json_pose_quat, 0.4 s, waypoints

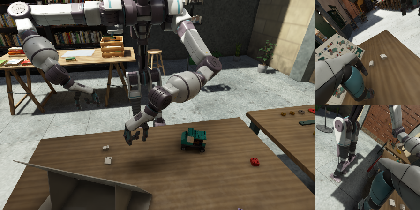R 276 -413 144, 1 0 -100, -2 100 0, 59, tips 21 4 153, 21 112 154, 9 55 92. L 622 -182 109, 0 1 -100, -13 99 1, 30, tips 22 -23 153, 22 -93 155, 9 -55 93. Base. Camera 1313 -267 723, -83 23 -52, 27 96 -1
{"right": {"position": [0.276, -0.413, 0.144], "rotation": [0.003, -0.009, 1.000, -0.001], "gripper": 0.059, "thumb": [0.021, 0.004, 0.153], "index": [0.021, 0.112, 0.154], "middle": [0.009, 0.055, 0.092]}, "left": {"position": [0.622, -0.182, 0.109], "rotation": [0.000, 0.066, -0.998, -0.003], "gripper": 0.030, "thumb": [0.022, -0.023, 0.153], "index": [0.022, -0.093, 0.155], "middle": [0.009, -0.055, 0.093]}, "base": [0.000, 0.000, 0.000]}

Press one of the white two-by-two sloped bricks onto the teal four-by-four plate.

{"right": {"position": [0.276, -0.412, 0.144], "rotation": [0.004, -0.009, 1.000, 0.000]}, "left": {"position": [0.617, -0.330, 0.073], "rotation": [-0.001, -0.186, -0.983, 0.001], "gripper": 0.026, "thumb": [0.022, -0.025, 0.153], "index": [0.022, -0.092, 0.155], "middle": [0.008, -0.055, 0.093]}}
